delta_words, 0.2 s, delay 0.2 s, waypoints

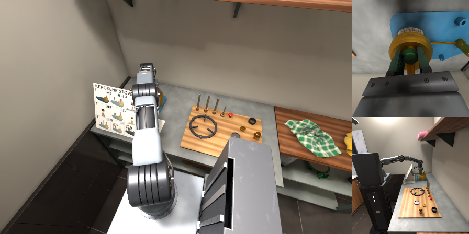R -164 698 745, 0 100 0, -99 0 16, 33. Base. Head -75 52. Camera 835, 0 79 61, 100 0 0

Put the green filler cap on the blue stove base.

R down 4 near 1 close 4 B501500500 E505501
